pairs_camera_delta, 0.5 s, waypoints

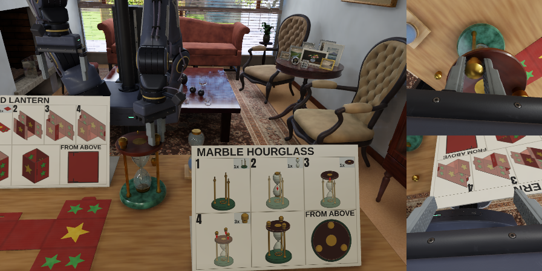R -421 -183 895, -4 89 46, -100 -4 0, 110. L -134 10 838, -4 89 46, -67 32 -67, 24. Base. Camera 615, 3 -89 -46

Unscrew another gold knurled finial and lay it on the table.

L: position x=-2 y=+1 z=+1 rotation rx=+1.5 ry=-35.1 rz=-18.3 grip=-24 | base forward=+0 left=+0 turn_left=+0.0
